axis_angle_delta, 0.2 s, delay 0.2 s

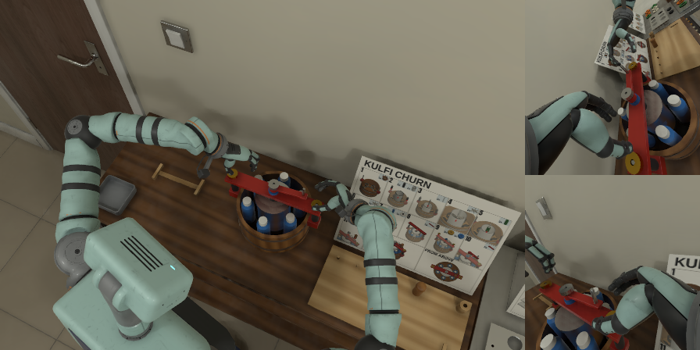R 579 -92 248, -36 72 -60, 91 42 -4, 49, tips 13 9 104, 18 70 105, 3 71 105. L 517 115 269, 1 0 -100, -77 63 -1, 46, tips 13 -10 105, 17 -68 105, 3 -69 105. Base. Camera 64 -359 1352, 38 33 -86, 62 -79 -4

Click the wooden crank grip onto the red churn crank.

right position: 0.9 -9.0 -3.9; rotation: -0.82 -0.08 -0.57 17.6; gripper: 5.1; thumb: 0.0 -0.1 0.0; index: 0.0 0.1 -0.1; middle: 0.0 0.0 0.0
left position: -3.2 9.2 1.3; rotation: 0.05 0.10 -0.99 7.9; gripper: 4.6; thumb: 0.1 -0.1 0.0; middle: 0.0 0.0 0.0
base: 0.0 0.0 0.0
